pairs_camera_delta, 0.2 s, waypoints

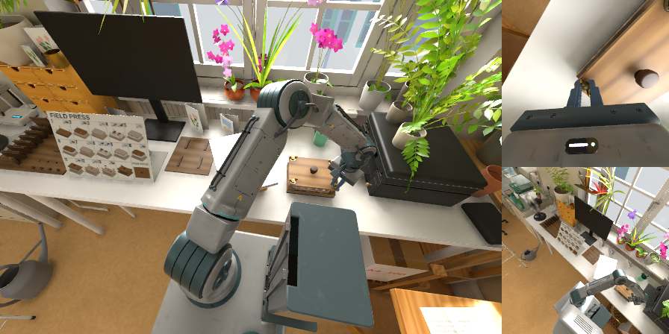R 352 71 806, -2 61 79, -66 -61 45, 14. Base. Head -80 53. Camera 774, 0 -61 -80

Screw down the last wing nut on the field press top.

position x=+5 y=-1 z=-1 rotation rx=-0.1 ry=+30.6 rz=+38.5 grip=-14 | base forward=+0 left=+0 turn_left=-0.1 | head pan=+0.2 tilt=+0.0
